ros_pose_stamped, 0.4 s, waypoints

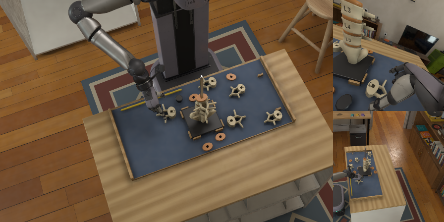R 396 -247 864, 13 43 -89, 95 -30 0, 59, tips 14 -9 103, 13 87 105, 6 37 62, -9 33 55. Base. Camera 1181 -386 2475, -43 8 -90, 33 94 -7
pose: {position: {x: 0.3957, y: -0.2466, z: 0.8644}, orientation: {x: -0.784, y: -0.575, z: -0.186, w: 0.139}}
gripper: {position: 0.0588}
thumb: {thumb_x: 0.0138, thumb_y: -0.0093, thumb_z: 0.1032}
index: {index_x: 0.0130, index_y: 0.0870, index_z: 0.1045}
middle: {middle_x: 0.0056, middle_y: 0.0371, middle_z: 0.0619}
ring: {ring_x: -0.0088, ring_y: 0.0334, ring_z: 0.0552}
base: {forward: 0.0000, left: 0.0000, turn_left: 0.000}

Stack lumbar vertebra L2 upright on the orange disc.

pose: {position: {x: 0.3957, y: -0.2423, z: 0.8555}, orientation: {x: -0.784, y: -0.575, z: -0.186, w: 0.139}}
gripper: {position: 0.0372}
thumb: {thumb_x: 0.0130, thumb_y: 0.0067, thumb_z: 0.1040}
index: {index_x: 0.0129, index_y: 0.0734, index_z: 0.1051}
middle: {middle_x: 0.0057, middle_y: 0.0371, middle_z: 0.0620}
ring: {ring_x: -0.0084, ring_y: 0.0339, ring_z: 0.0547}
base: {forward: 0.0000, left: 0.0001, turn_left: 0.000}
